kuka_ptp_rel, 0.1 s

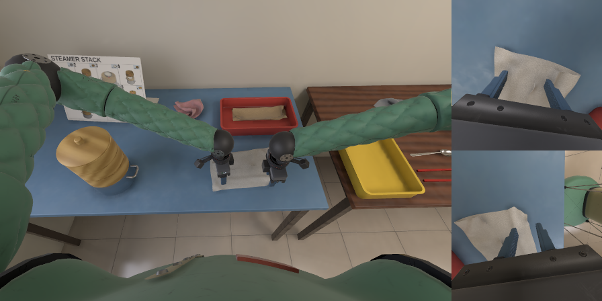R joints 82 48 -121 132 60 -67 -2, 482 -171 66, 0 1 -100, -100 -5 0, 38. L joints 80 28 -118 119 63 -67 20, 528 17 22, 1 0 -100, 98 19 1, 76. Torso joints 805. Base. Head 0 55. Camera 136 -2 753, 57 0 -82, 0 -100 0

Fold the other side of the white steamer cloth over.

L: PTP_REL {A1 0.25, A2 0.12, A3 0.22, A4 0.43, A5 0.44, A6 -0.31, A7 0.05}
L: GRIP(68.9)
